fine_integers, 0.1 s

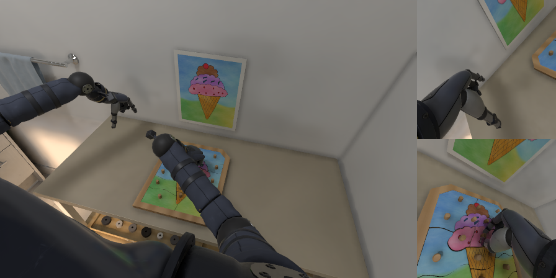R 536 0 35, -2 -2 -100, 89 -46 -1, 1, tips 15 34 124, 16 57 125, 6 43 69, -10 41 61, -22 41 55. L 637 309 131, 0 0 -100, -97 26 0, 72, tips 15 12 123, 15 -106 124, 7 -44 74, -10 -40 66, -21 -39 59. Base. Camera 62 -170 656, 71 16 -68, 25 -97 4
53626,33,3461,26819,16235,-477,107,1518,3442,12405,1594,5748,12520,644,4349,6882,-1015,4111,6118,-2167,4056,5493,63682,30934,13093,-19114,24883,3,7170,1476,1200,12306,1495,-10550,12370,654,-4390,7426,-951,-4010,6601,-2103,-3904,5939,0,0,0

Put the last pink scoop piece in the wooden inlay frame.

53617,57,3448,26822,16242,-479,0,1517,3929,12324,1664,5288,12372,636,4338,6857,-1021,4127,6116,-2145,4055,5479,63679,30951,13094,-19114,24880,4,7160,1466,1178,12281,1486,-10567,12396,652,-4388,7433,-954,-4016,6609,-2085,-3902,5946,-4,-1,-5
